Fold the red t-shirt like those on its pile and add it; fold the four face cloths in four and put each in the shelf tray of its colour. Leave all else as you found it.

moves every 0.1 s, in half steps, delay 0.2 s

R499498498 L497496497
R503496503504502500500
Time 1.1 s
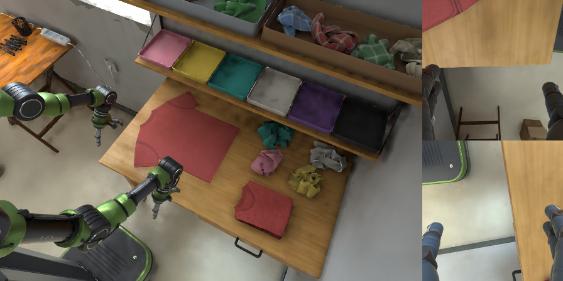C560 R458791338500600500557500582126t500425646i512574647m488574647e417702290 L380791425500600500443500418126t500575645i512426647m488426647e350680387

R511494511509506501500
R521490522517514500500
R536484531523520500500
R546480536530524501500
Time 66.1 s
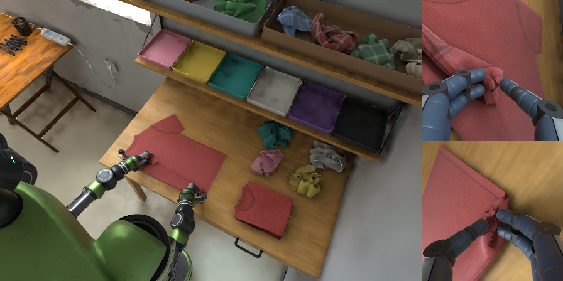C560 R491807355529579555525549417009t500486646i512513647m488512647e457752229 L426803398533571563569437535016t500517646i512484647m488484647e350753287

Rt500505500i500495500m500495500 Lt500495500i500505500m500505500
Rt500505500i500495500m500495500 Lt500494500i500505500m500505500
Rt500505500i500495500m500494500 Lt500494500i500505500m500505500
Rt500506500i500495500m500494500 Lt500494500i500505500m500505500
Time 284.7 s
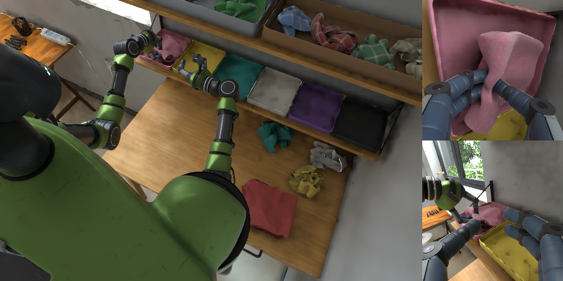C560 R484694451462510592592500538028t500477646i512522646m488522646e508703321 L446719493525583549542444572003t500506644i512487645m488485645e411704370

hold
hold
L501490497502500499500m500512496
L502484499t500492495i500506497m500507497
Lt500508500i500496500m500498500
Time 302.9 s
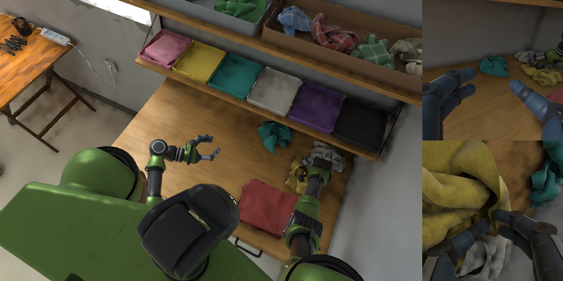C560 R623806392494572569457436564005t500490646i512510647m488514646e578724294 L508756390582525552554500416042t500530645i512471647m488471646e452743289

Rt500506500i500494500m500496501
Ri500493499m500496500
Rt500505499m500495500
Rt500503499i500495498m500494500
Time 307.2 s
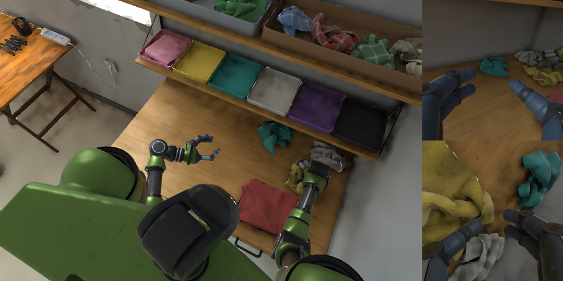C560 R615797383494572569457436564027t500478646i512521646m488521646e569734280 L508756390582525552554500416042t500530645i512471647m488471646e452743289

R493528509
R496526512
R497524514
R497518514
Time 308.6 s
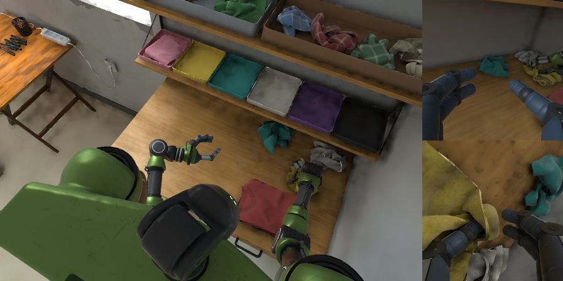C560 R612805386494572569457436564020t500481646i512519646m488519647e570732284 L508756390582525552554500416042t500530645i512471647m488471646e452743289

Rt500506500i500495500m500495500
Rt500506500i500495500m500495500
Rt500506500i500495500m500495500
Rt500506500i500495500m500495500
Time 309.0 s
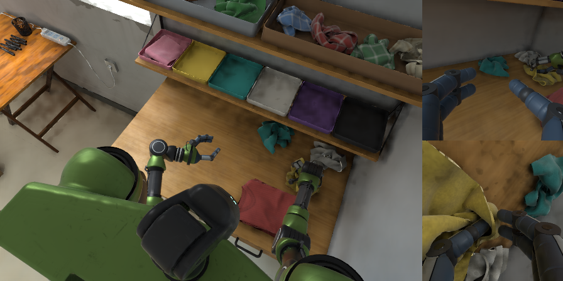C560 R612805386494572569457436564008t500488646i512513647m488513647e570732284 L508756390582525552554500416042t500530645i512471647m488471646e452743289

Rt500506500i500495500m500495500
Rt500507499i500494499m500494499
Rt500503498i500493499m500492499
Rt500502498i500492499
Rt500509496i500494497m500494497
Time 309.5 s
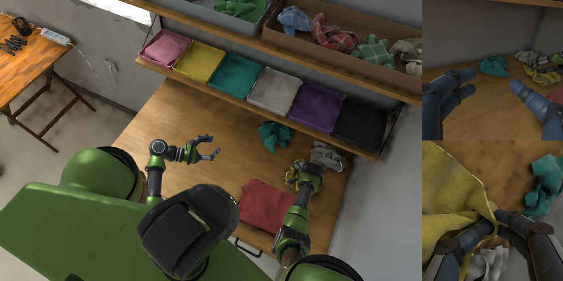C560 R612805386494572569457436564000t500493647i512510648m488510648e570732284 L508756390582525552554500416042t500530645i512471647m488471646e452743289

Rt500516493i500492495m500491495
Rt500521490i500488493m500487493
Rt500521490i500486493
Rt500520490i500486494
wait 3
R494486490504502500500
R488472481509502501500
R477452468513504501500
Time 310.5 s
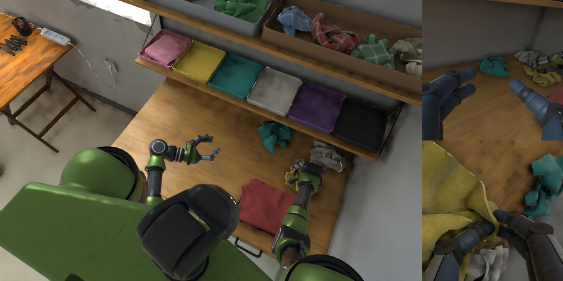C560 R612805386494572569457436564000t500494647i512509647m488509648e570732284 L508756390582525552554500416042t500530645i512471647m488471646e452743289

R470436462517504500500
R467426459520506501500
R467422464522506500500
R467418470522508502500
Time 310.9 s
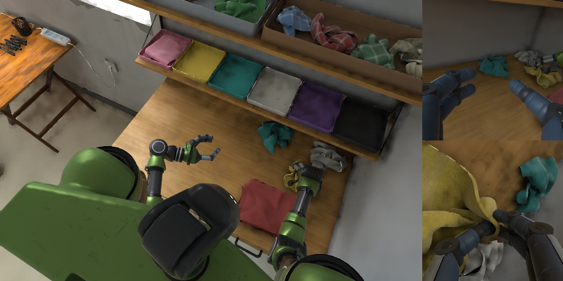C560 R610799382495568573459432560000t500494647i512509647m488509648e566736276 L508756390582525552554500416042t500530645i512471647m488471646e452743289

R465418477520508503500
R463416482520508503500
R461416487518506502500
R460416492518506502500
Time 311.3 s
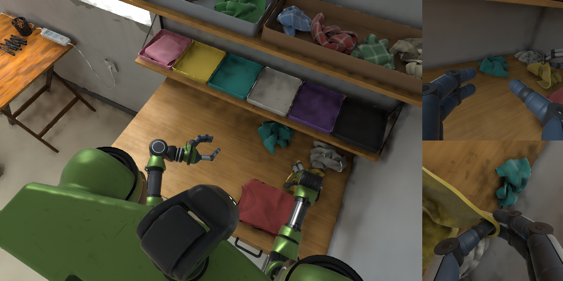C560 R604785377499558581462425553000t500494647i512509647m488509648e559741264 L508756390582525552554500416042t500530645i512471647m488471646e452743289

R462414495518508502500
R461416498520508501500
R460416501520508501500
R458416503520506501500
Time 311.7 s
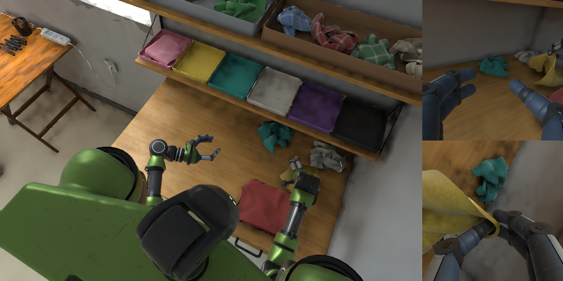C560 R598771376502550587465419547000t500494647i512509647m488509648e555742258 L508756390582525552554500416042t500530645i512471647m488471646e452743289

R460416507519506504500
R461416509518506502500
R459418511518504502500
R458418512515504501500
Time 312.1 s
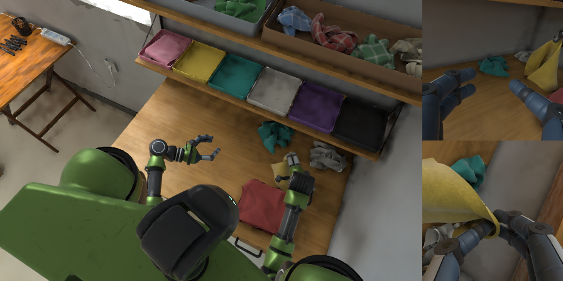C560 R591756377505540592467414539000t500494647i512509647m488509648e553742254 L508756390582525552554500416042t500530645i512471647m488471646e452743290

R456418515515504501500
R456418515515504501500
R455420515515504501500
R453420518515502501500
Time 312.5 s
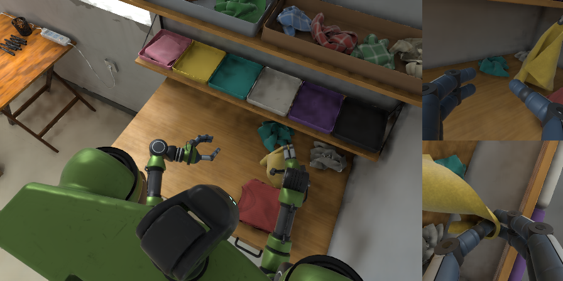C560 R584742379508531595469411532000t500494646i512509647m488509648e553742255 L508756390582525552554500416042t500530645i512471647m488471646e452743290

R452422521515502501500
R451424523515504501500
R451426523515504501500
R449426524515504501500
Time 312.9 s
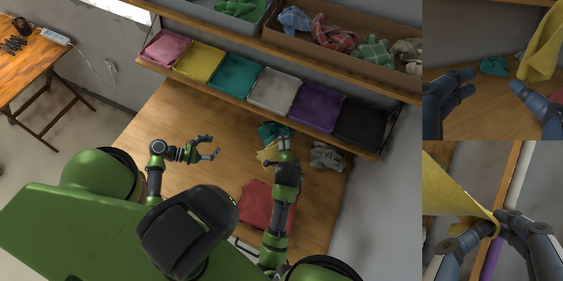C560 R576729382510523597470408525000t500494646i512509647m488509648e552742259 L508756390582525552554500416042t500530645i512471647m488471646e452743290

R452428525515502501500
R457438523513502499500
R466452517511502500500
R480470510
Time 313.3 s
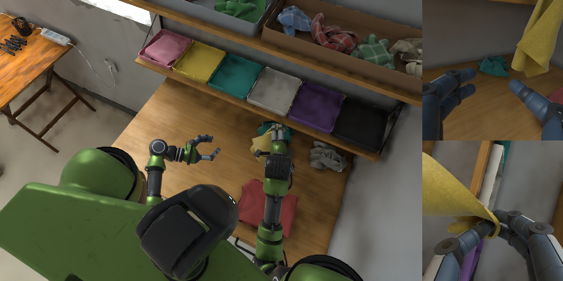C560 R568716387512515598471406518000t500495646i512509647m488509648e551741265 L508756390581525552554500416042t500530645i512471647m488471646e452743290

hold
R497494499
hold
L499498498
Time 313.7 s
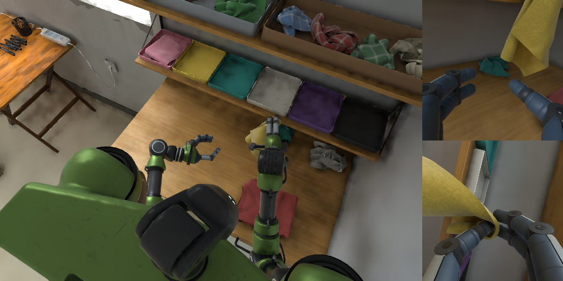C560 R564710390513511599471405514000t500495646i512509647m488509648e550740269 L508756390582525552554500416042t500530645i512471647m488471646e452743289

hold
hold
B498504500
B494513500
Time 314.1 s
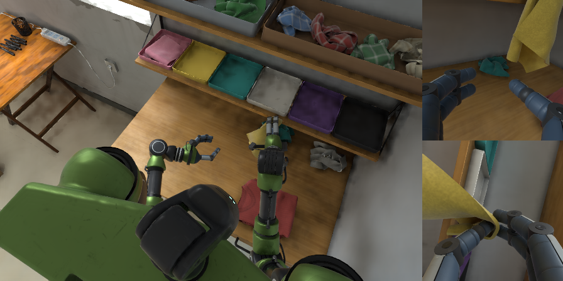C560 R563710390513510599471405514000t500495646i512509647m488509648e550740269 L508756390582525552554500416042t500530645i512471647m488471646e452743290

B488525500
B483536500
B479546500
B476554500
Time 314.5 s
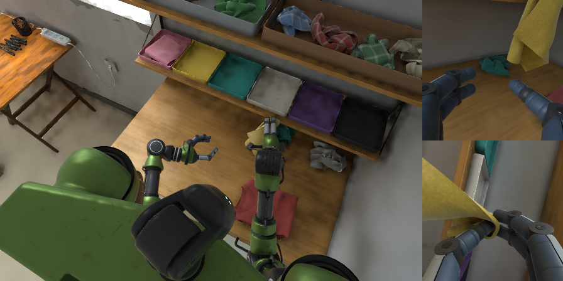C560 R560710390513510599472405514000t500495646i512509647m488509648e545740269 L504756390581525553554500416042t500530645i512471647m488471646e446743290

B473558499
B472560499
B472561500
B473559500
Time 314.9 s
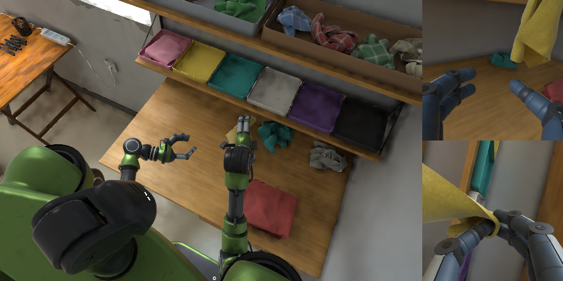C560 R535710391513510599471405514000t500495646i512509647m488509648e521740270 L479756392582524552554500416042t500530645i512471647m488471646e423743291

B474554500
B478547500
B482539500
B487529500
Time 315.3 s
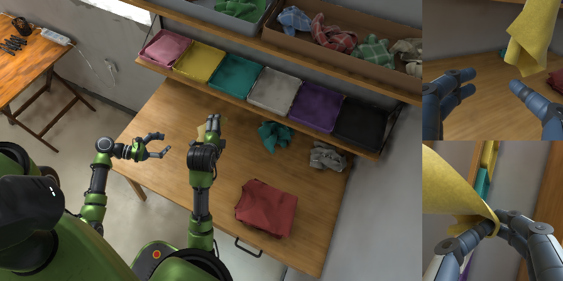C560 R508710392513510599471405514000t500495646i512509647m488509648e495740271 L452756393582524552554500416042t500530645i512471647m488471646e396743292

B491518500
R507500497500500500500
hold
hold
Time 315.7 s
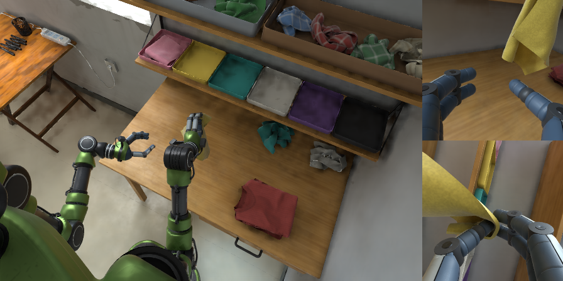C560 R493710393513510599471405514000t500495646i512509647m488509648e480740271 L438756393582524552554500416042t500530645i512471647m488471646e382743293

hold
hold
hold
hold
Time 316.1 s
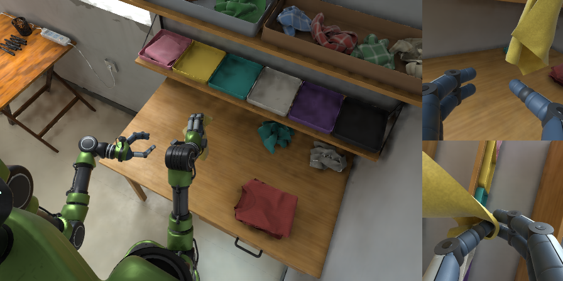C560 R495710393513511599471405514000t500495646i512509647m488509648e480740272 L439756393582525552554500416042t500530645i512471647m488471646e382743293

hold
hold
hold
hold
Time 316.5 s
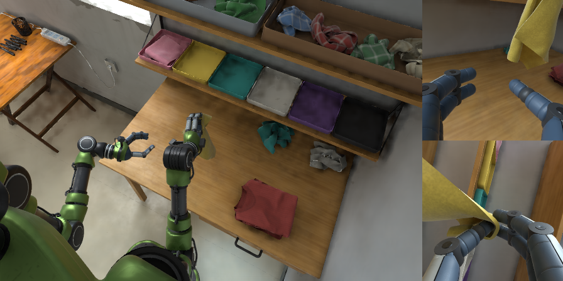C560 R493710393513511599471405514000t500495646i512509647m488509648e480740272 L438756393582524552554500416042t500530645i512471647m488471646e382743293

hold
hold
hold
hold
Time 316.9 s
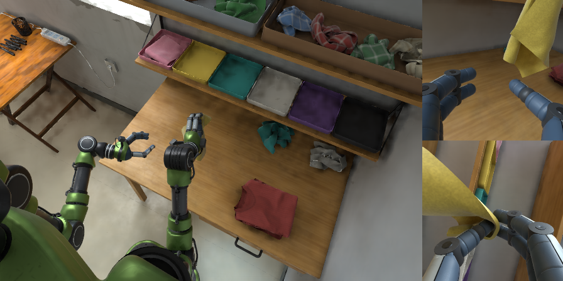C560 R494710393513511599471405514000t500495646i512509647m488509648e480740272 L438756393582525552554500416042t500530645i512471647m488471646e382743293

hold
hold
hold
hold
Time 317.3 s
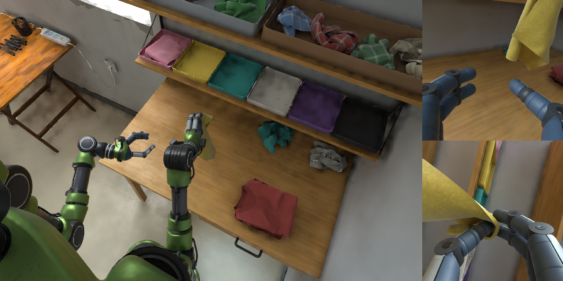C560 R494710393513511599471405514000t500495646i512509647m488509648e480740272 L438756393582525552554500416042t500530645i512471647m488471646e382743293

hold
hold
hold
hold
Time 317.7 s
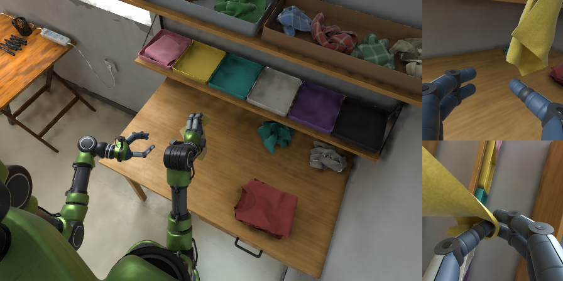C560 R494710393513511599471405514000t500495646i512509647m488509648e480740272 L438756393582525552554500416042t500530645i512471647m488471646e382743293

hold
hold
hold
hold
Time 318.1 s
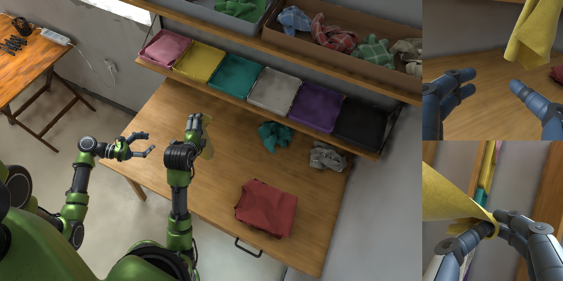C560 R494710393513511599471405514000t500495646i512509647m488509648e480740272 L438756393582525552554500416042t500530645i512471647m488471646e382743293

hold
hold
hold
hold
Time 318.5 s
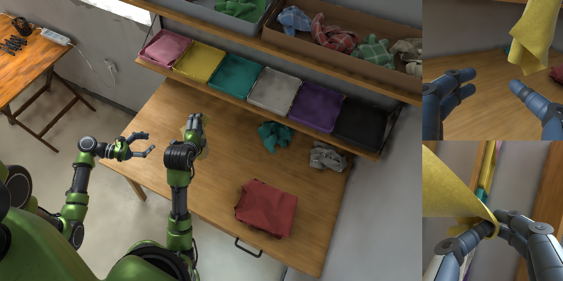C560 R494710393513511599471405514000t500495646i512509647m488509648e480740272 L438756393582525552554500416042t500530645i512471647m488471646e382743293

hold
hold
hold
hold
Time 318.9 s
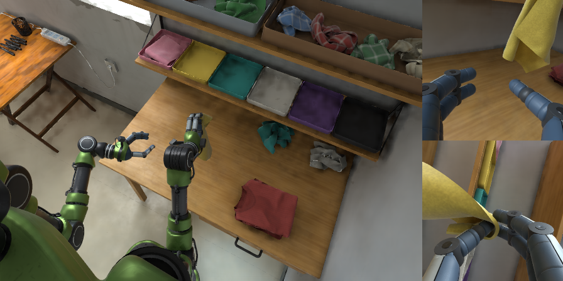C560 R494710393513511599471405514000t500495646i512509647m488509648e480740272 L438756393582525552554500416042t500530645i512471647m488471646e382743293

hold
hold
hold
hold
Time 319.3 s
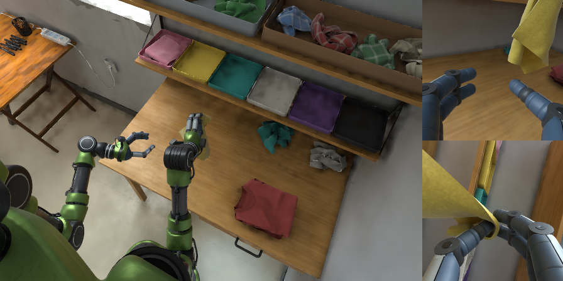C560 R494710393513511599471405514000t500495646i512509647m488509648e480740272 L438756393582525552554500416042t500530645i512471647m488471646e382743293

hold
R501498497500496500500 L504498499500502500500
R503498497500494500500 L508496499500504500500
R506498498500488500500 L516494498501508497500
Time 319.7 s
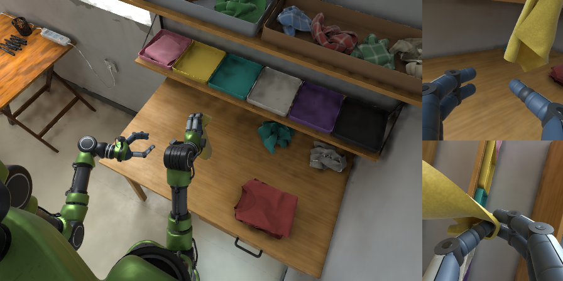C560 R494710393513511599471405514000t500495646i512509647m488509648e480740272 L438756393582525552554500416042t500530645i512471647m488471646e382743293

R507500497500486500500 L521492498501512497500
R508500499500482500500 L523492500501514497500
R507498497500482500500 L523490500501514497500
R508498499500480500500 L523490500501514497500
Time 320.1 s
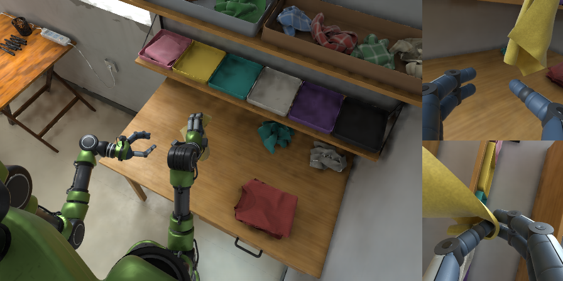C560 R494710393508511599470405513000t500495646i512509648m488509648e481740271 L441756393584524549551500414042t500530645i512471647m488471646e382743295

R508496499502480499500 L525490499501514497500
R508498499502480499500 L525490499502514499500
R508498499500482500500 L525490499502514499500
R507498497500482500500 L523492500499514498500
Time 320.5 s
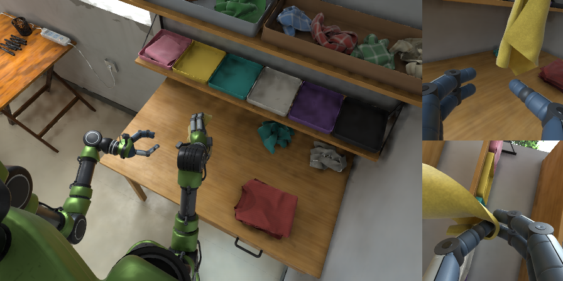C560 R495710393497511599469405509000t500495646i512509648m488509648e483740271 L445754394588522542543499410042t500530645i512471647m488471646e382743300

R507498497500482500500 L525492499501516497500
R508500499500482500500 L525492499501516497500
R508500499500482500500 L524490501501514497500
R510498498500482500500 L523490500501514497500
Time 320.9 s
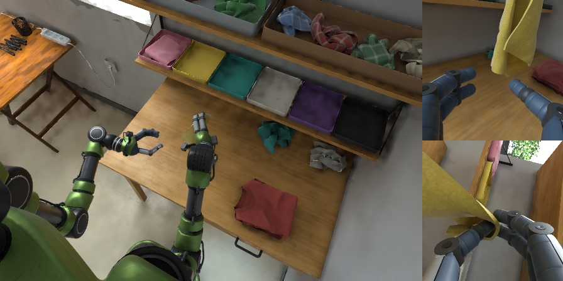C560 R496710393486511598468406506000t500495646i512509648m488509648e485740272 L449753394591521535536499407042t500530645i512471647m488471646e382743305

R508496499500480500500 L526490501501514497500
R508496499500480500500 L526492501501514497500
R508498499500480500500 L526492501500514500500
R508498499500482500500 L525492499500514500500
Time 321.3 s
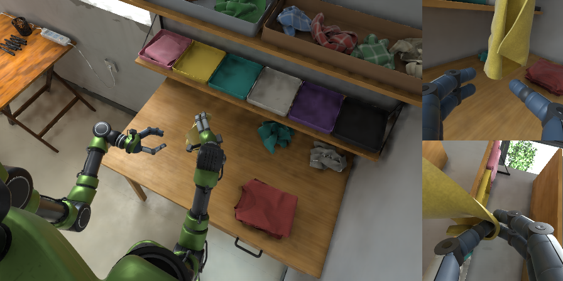C560 R497710393475511596467406502000t500495646i512509648m488509648e487739273 L454752394594520527528500404042t500530645i512471647m488471646e383742310

R508498499500482500500 L525490499502514499500
R508498499500482500500 L523490500501514497500
R508498499500482500500 L523490500501514497500
R506498500501484502500 L519492499501512497500
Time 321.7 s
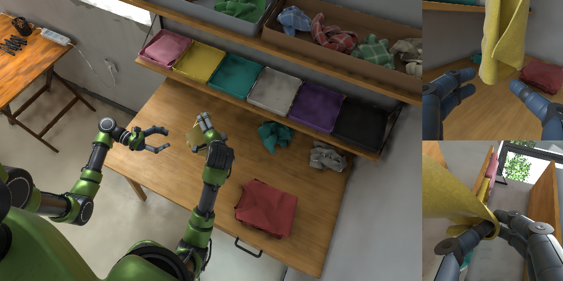C560 R499710393465511593467405499000t500495646i512509648m488509648e489738276 L458750394596519519519500402042t500530645i512471647m488471646e385741316

R504498500501488502500 L515494499
L508496499500506500500
R501498497502496499500 L504498499500502500500
hold
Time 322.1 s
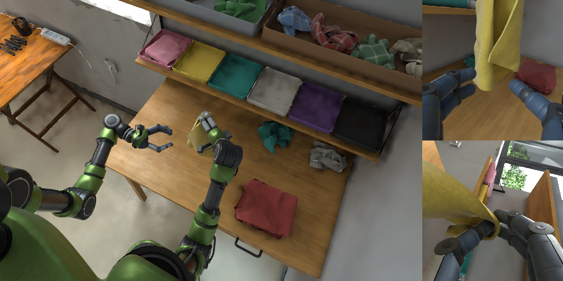C560 R500710394456510589468405495000t500495646i512509648m488509648e492737278 L462749394598517512513500401042t500530645i512471647m488471646e386740320

hold
hold
hold
hold
